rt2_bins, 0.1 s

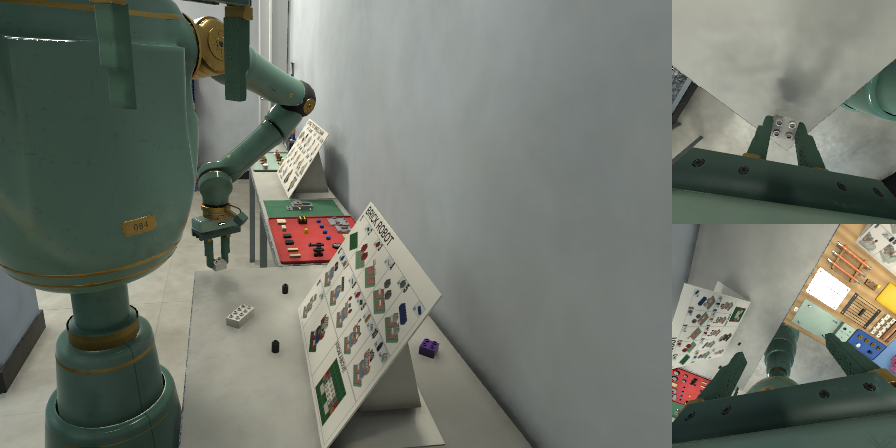R 451 -147 528, 0 0 -100, 0 -100 0, 110. L -42 334 52, 0 0 -100, -23 -97 0, 31. Base. Camera 797 -432 567, -51 79 -34, 83 55 6

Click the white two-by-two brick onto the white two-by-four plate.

0 128 128 128 128 128 128 0 128 128 128 128 128 128 255 128 128 128
